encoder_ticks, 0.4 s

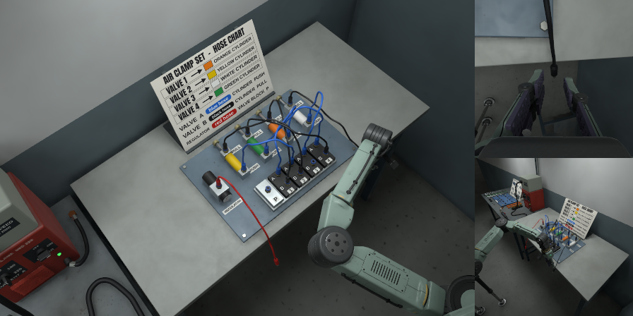R joints -53 104 88 104 -108 -70 -71, 756 -73 897, 16 -28 -95, 32 -89 32, 31. Torso joints 619. Base. Camera 185 543 2236, 48 -12 -87, -32 -95 -5
1449,3237,3047,3230,825,1249,1238,31,619,0,0,2048

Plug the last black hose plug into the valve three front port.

1516,3235,3078,3148,785,1193,1221,31,620,0,0,2048
